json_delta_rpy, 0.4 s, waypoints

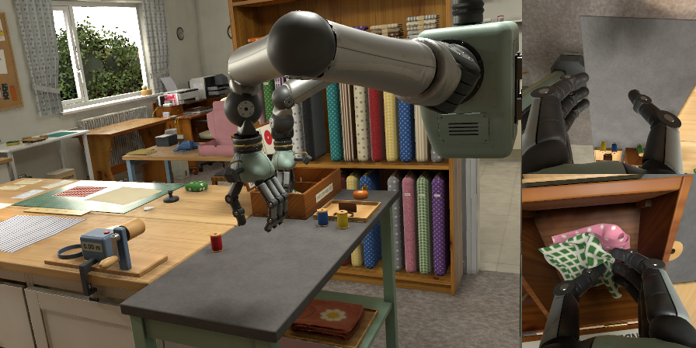R 630 -194 57, 0 7 -100, 0 100 7, 10, tips 0 -15 145, 23 12 146, 0 13 147, -23 12 147. L 427 361 177, -2 0 -100, 100 -5 -2, 59, tips 0 39 145, 23 -37 147, 0 -38 147, -23 -38 147. Base. Camera -103 1283 526, 47 -85 -23, -88 -46 -10

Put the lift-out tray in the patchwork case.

{"right": {"position": {"x": -0.6, "y": 15.1, "z": 8.2}, "rotation": {"roll": 21.3, "pitch": -0.1, "yaw": -0.1}, "grip": 0.16, "thumb": {"thumb_x": 0.0, "thumb_y": -4.9, "thumb_z": -0.2}, "index": {"index_x": 0.0, "index_y": 5.8, "index_z": -0.2}, "middle": {"middle_x": 0.0, "middle_y": 5.6, "middle_z": 0.0}, "ring": {"ring_x": 0.0, "ring_y": 5.7, "ring_z": -0.3}}, "left": {"position": {"x": 0.1, "y": -0.2, "z": 0.0}, "rotation": {"roll": 0.1, "pitch": 0.0, "yaw": 0.0}, "grip": 0.48, "thumb": {"thumb_x": 0.0, "thumb_y": 0.5, "thumb_z": 0.0}, "index": {"index_x": 0.0, "index_y": -0.1, "index_z": 0.0}, "middle": {"middle_x": 0.0, "middle_y": -0.3, "middle_z": 0.0}, "ring": {"ring_x": 0.0, "ring_y": -0.3, "ring_z": 0.0}}, "base": {"forward": 0.0, "left": 0.3, "turn_left": 0.0}}
